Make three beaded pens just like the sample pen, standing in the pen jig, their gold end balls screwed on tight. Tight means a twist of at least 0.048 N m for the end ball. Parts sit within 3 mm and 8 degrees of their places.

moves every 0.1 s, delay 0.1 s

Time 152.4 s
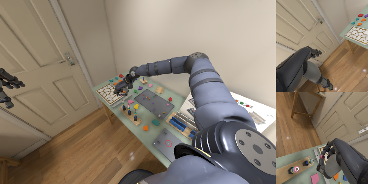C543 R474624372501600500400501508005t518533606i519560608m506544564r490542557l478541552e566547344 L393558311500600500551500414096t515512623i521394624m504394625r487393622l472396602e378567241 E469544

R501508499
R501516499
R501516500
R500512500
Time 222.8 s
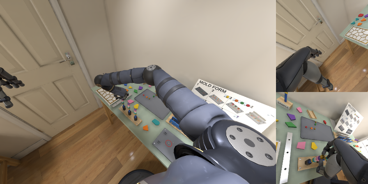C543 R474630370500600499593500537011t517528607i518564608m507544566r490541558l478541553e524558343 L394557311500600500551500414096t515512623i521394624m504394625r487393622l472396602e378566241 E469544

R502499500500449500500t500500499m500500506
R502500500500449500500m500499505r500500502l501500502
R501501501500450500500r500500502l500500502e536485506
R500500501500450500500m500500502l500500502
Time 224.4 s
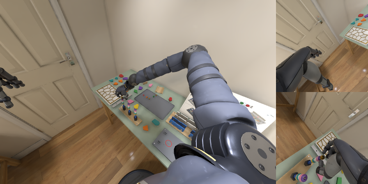C543 R474631371501600501404501529012t517528606i517566608m507544574r490541566l478539559e563543345 L394558311500600500551500414096t515512623i521394624m504394625r487393622l472396602e378566241 E469544

R500500500500478500500e513535501
R500500500500478500500
R500500500500473500500e503537499
R499499499500465500500e495542499
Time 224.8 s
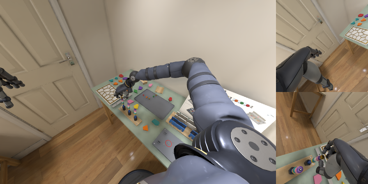C543 R473630371501600501400501499012t517528606i517566608m507544574r490541566l478539559e566557345 L393557311500600500551500414096t515512623i521394624m504394625r487393622l472396602e378566241 E469543

R500501500499459500500
R499500500500454500500
R498500499500450500500
R498500498500449500500
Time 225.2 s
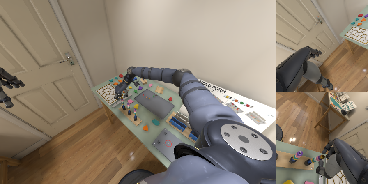C543 R473631371500600500422500438012t517528606i517566608m507544574r490541566l478539559e553568345 L393558311500600500551500414096t515512623i521394624m504394625r487393622l472396602e378566241 E469544

R499500498500449500500
R499499499501448500500e435495493
R499498499501453499500
R500498500501472499500
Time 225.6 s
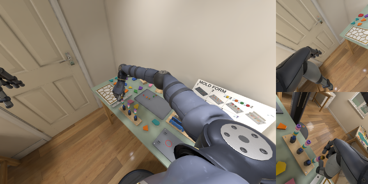C543 R473631370498600500483499401012t517528606i517566608m507544574r490541566l478539559e528568343 L394558311500600500551500414096t515512623i521394624m504394625r487393622l472396602e378566241 E469544

R501499500501490499500
hold
hold
hold
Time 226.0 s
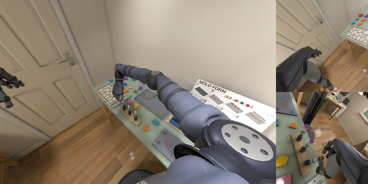C543 R473631370499600500492500400012t517528606i517566608m507544574r490541566l478539559e525567342 L393557311500600500551500414096t515512623i521394624m504394625r487393622l472396602e378566241 E469544

Ri500499500
Rt500505500i500495500
R499500500 L500500499
R500500500i500495500 L501499500
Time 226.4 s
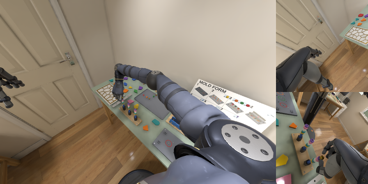C543 R473631370499600500492500400007t517532606i518563608m507544574r490541566l478539559e525567342 L393558311500600500551500414096t515512623i521394624m504394625r487393622l472396602e378566241 E469544

Ri500495500
Ri500495500 L500500500
Rt500499501i500499500
R500500501500513500500t500500499i500499498
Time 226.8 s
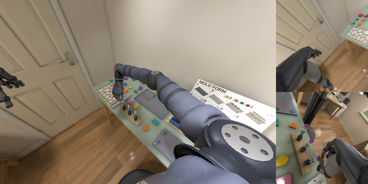C543 R473631370499600500490500400005t517532607i518559608m507544574r490541566l478539559e525567342 L393558311500600500551500414096t515512623i521394624m504394625r487393622l472396602e378566241 E469544

R501500501500533500500t501502498i501498498m500500497r500500497l501500497e540499511
R502500502500547500500t501503498i501496499
R502499501500551500500t500503499m500500497r500500497e563498507
R501499501500552501500m500500497r500500497l501501498
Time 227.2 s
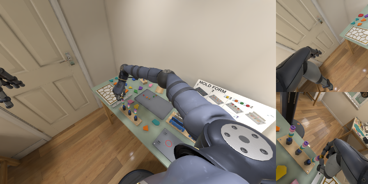C543 R473631371501600501438501422003t518533605i519558607m507544571r490541563l479539557e545567345 L393558311500600500551500414096t515512623i521394624m504394625r487393622l472396602e378566240 E469544

R501500500500552501500t500503499m500500497l501501498e557491499
R501500500500548501500t501503499m500500497r500500497l500501498
R501499500500542501500m500500497l500500498
R500500500500539501500e522479498
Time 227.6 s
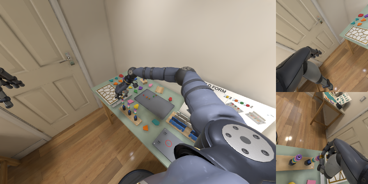C543 R474631372502600501402502480003t517534606i519558608m507544567r490541559l479540554e564563345 L393558311500600500551500414096t515512623i521394624m504394625r487393622l472396602e378566241 E469544

R500500500500535501500m500501498r500501498l500501498
R501500499500531501500e507475500
R501500499500529501500e502482500
R500500499500528500500e502494500
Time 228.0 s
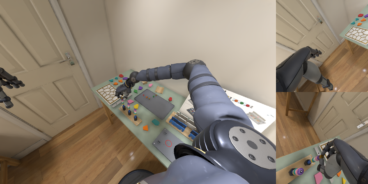C543 R474632371501600500405501532003t517534606i519558608m507545565r490541558l478541552e568554345 L393558311500600500551500414096t515512623i521394624m504394625r487393622l472396602e378567241 E469544

R500500499500529500500
R501500500500530500500t501503499i500496499r500501500
R500500500500531500500
R500500500500537500500
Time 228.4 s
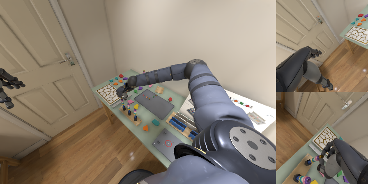C543 R474631371501600499429501570003t517534606i518558608m507545565r490542558l478541552e568555345 L393558311500600500551500414096t515512623i521394624m504394625r487393622l472396602e378567240 E469544

R500500500500545500500e479507504
R500500500501550500500
R500500499501551499500e461508504
R500500499500551499500
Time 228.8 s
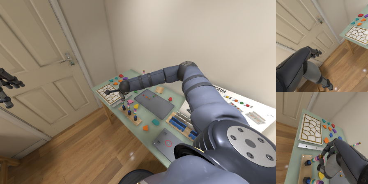C543 R475631371500600500484500599003t517534606i518557608m507545565r490542558l478541552e557559346 L393558311500600500551500414096t515512623i521394624m504394625r487393622l472396602e378567240 E469544

R500500499500551499500e454509500
R500501498499552499500
R500500498499552499500e456512495
R499500498499551499500
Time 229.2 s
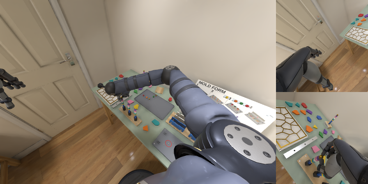C543 R475632371499600500556501583003t517534606i518557608m507545565r490542558l478541552e539564346 L393559311500600500551500414096t515512623i521394624m504394625r487393622l472396602e378567240 E469544

R499501498499551499500e459503492
R500501498499552499500e459491491
R499500499499550499500e461489490
R499499499499534500500e475494493
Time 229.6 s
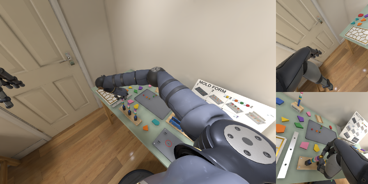C543 R474630370500600500599500516002t517534606i518557608m507545565r490542558l478541552e523561342 L393557311500600500551500414096t515512623i521394624m504394625r487393622l472396602e378566241 E469544

R499499499500514500500
R501500500
Rt501502499i500498498m500499501l500500501
Rr500500501
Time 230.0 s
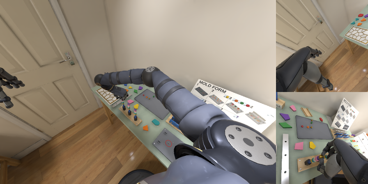C543 R474631370500600500599500510002t518534606i518558608m507544565r490542558l478541552e520561341 L393558311500600500551500414096t515512623i521394624m504394625r487393622l472396602e378566241 E469544

Rm500499502r500499502l501499502
Ri501498499
R500499500t500501500i500499500m500501500r500500499l500500499
Rt500499500i500501500m500501499
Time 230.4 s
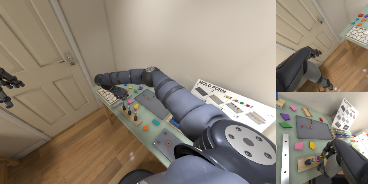C543 R474631370500600500599500510002t518534606i519558608m507544567r490541559l479540554e520561341 L393558311500600500551500414096t515512623i521394624m504394625r487393622l472396602e378566241 E469544

Rt500498500i500502500m500500499
R500501500500498500500t500496500i499503500
R500501500500481500500t500495501i499504500
R501500501500462500500t500496500i499506500m500499503r500500502l500499503e520486508
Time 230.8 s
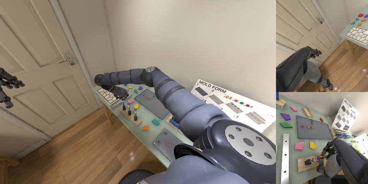C543 R474631370500600500598500521009t518530606i518562608m507544566r490542558l478541552e522561342 L393558311500600500551500414096t515512623i521394624m504394625r487393622l472396602e378566241 E469544

R502499501500452500500m500500506r500498503l500499504
R502499500500449500500m500500506r500499506l500499502e532482509
R501500500500449500500m500500505l501500502
R500500501500450500500r500501503l500500503e536484506
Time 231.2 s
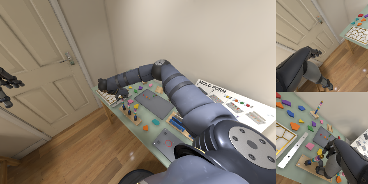C543 R475631371500600500558500582013t518528606i517566608m507544572r490540563l478540556e534554345 L393558311500600500551500414096t515512623i521394624m504394625r487393622l472396602e378566241 E469544

R500500501500450500500r500500502
R500500501500450500500l500500502e540488502
R500500501499450500500r500499501l501500501
R500499501499449501500e542493499
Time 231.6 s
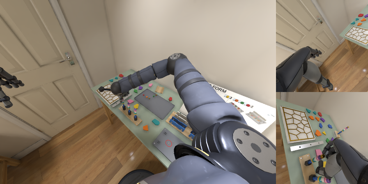C543 R474630371501600499477501597013t518528606i517566608m507543574r490540566l478540559e551548346 L393557311500600500551500414096t515512623i521394624m504394625r487393622l472396602e378566241 E469544

R500499502500449501500
R500500501500451501500e528491496
R500502501500460501500l500499501
R499499502500471501500e504484497
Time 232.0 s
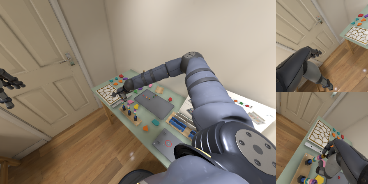C543 R474631371501600500426501567013t518528606i517566608m507543574r490540566l479539559e563545345 L393558311500600500551500414096t515512623i521394624m504394625r487393622l472396602e378566241 E469544

R499499502499477500500
R499499501499478500500
R499499501500478501500
R500499501501479501500e509514501
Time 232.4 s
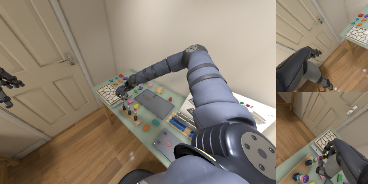C543 R474631371501600500408501539013t518528606i517566608m507543574r490540566l479539560e561540345 L393558311500600500551500414096t515512623i521394624m504394625r487393622l472396602e378566241 E469544

R500500501500480500500e514530502
R500501500500479500500e514535501
R500500500500478500500e510535501
R500500500500474500500e502538500
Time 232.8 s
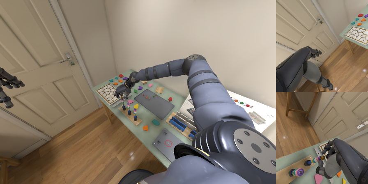C543 R474631371500600500400500509013t518528606i517566608m507543574r490540566l479539560e566553345 L393558311500600500551500414096t515512623i521394624m504394625r487393622l472396602e378566240 E469544

R499500499500466500500e492539500
R500501499500459500500
R499501500500453500500
R498500499500450500500
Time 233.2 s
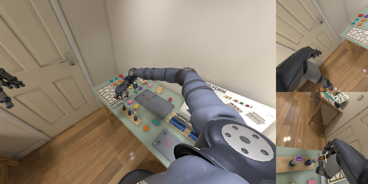C543 R474632371500600500412501453013t518528606i517566608m507543574r490540566l479539560e558567345 L393558311500600500551500414096t515512623i521394624m504394625r487393622l472396602e378567240 E469544

R498499498500449500500e445504501
R499499498500449500500
R499499499501449500500
R500500499501453499500e439495488
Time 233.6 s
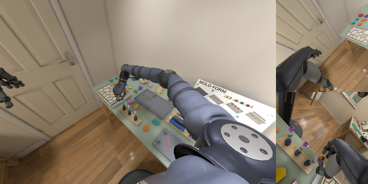C543 R473631370498600500467499405013t518528606i517566608m507543574r490540566l479539560e535568344 L393558311500600500551500414096t515512623i521394624m504394625r487393622l472396602e378566241 E469544

R500499500501471499500
R500497501
hold
hold
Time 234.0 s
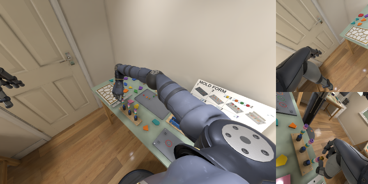C543 R473631370499600500492500400013t518528606i517566608m507543574r490540566l479539560e525567342 L394558311500600500551500414096t515512623i521394624m504394625r487393622l472396602e378566241 E469544

hold
Rt500501500i500499499
Rt500505500i501494499
Ri501495500
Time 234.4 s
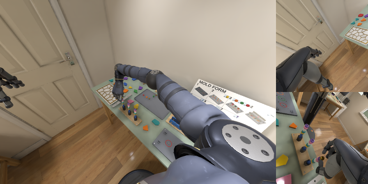C543 R473631370499600500492500400008t518530606i518563607m507543574r490540566l479539560e525566342 L394558311500600500551500414096t515512623i521394624m504394625r487393622l472396602e378566241 E469544

Ri501495500
Rt500502500i500495500
Ri500495500
Rt500499500i500499500
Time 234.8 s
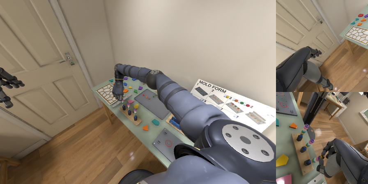C543 R473631370499600500492500400004t518532607i518558608m507543574r490540566l479539560e525566342 L393558311500600500551500414096t515512623i521394624m504394625r487393622l472396602e378566241 E469544

Rt500500499i500499499m499500499l500501499
Rt500503498i500498498m500500497r500500497l501500497
R500501501500513500500l501500497
R500501501500533500500t501504499i501496499m500500497r500500497l501500497
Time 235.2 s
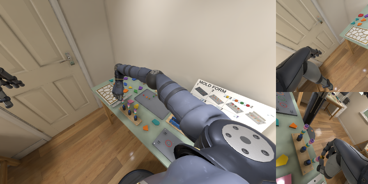C543 R473631371500600501479501402003t518533605i518558607m507543571r490540563l479539557e528567343 L394558311500600500551500414096t515512623i521394624m504394625r487393622l472396602e378566241 E469544

R501500501500547500500m500500497r500500497l501500497
R502500501500551500500m500500497r500500497e562495508
R502500501500551501500t500503499m500500497r500500497l500500498
R501500501500552501500
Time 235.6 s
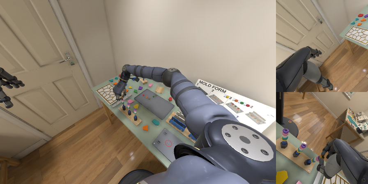C543 R473631371501600501418501442003t518534606i519558608m507544567r491539560l479539554e551565346 L393558311500600500551500414096t515512623i521394624m504394625r487393622l472396602e378566241 E469544

R501500500500549501500i500496498m500500497r499501498l500501499e546489497
R501500500500545501500
R501500500500541501500e522475498
R501500499500535501500m500501499r500502499l500501499
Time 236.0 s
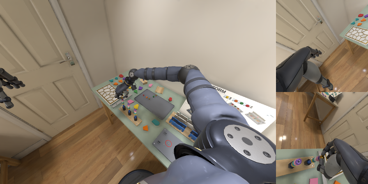C543 R474631372501600501400501503002t518534606i518558608m507544565r490540558l479540553e566558345 L393558311500600500551500414096t515512623i521394624m504394625r487393622l472396602e378566241 E469544

R500500499500529501500e504472499
R500500499500527500500e499481500
R501500500499527500500
R501500500500528500500e500500500
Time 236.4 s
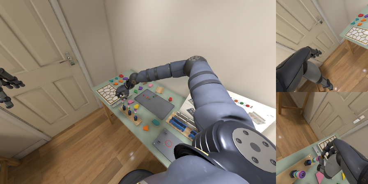C543 R474632371501600500409501542003t518534606i518558608m507544564r490542558l478541552e567550345 L393558311500600500551500414096t515512623i521394624m504394625r487393622l472396602e378567241 E469544

R501500500500528500500
R500500500500529500500
R500500500500535500500
R500500499500543500500e481508504
